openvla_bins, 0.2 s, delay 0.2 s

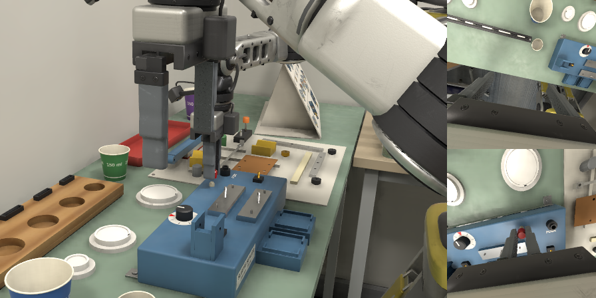R -22 39 972, -4 95 32, 31 -30 90, 17. L -40 -13 499, -4 95 32, 31 -29 90, 110. Base. Camera 1261, 4 -95 -32

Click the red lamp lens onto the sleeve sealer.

128 128 128 128 128 128 0 128 128 128 128 128 128 255 128 128 128
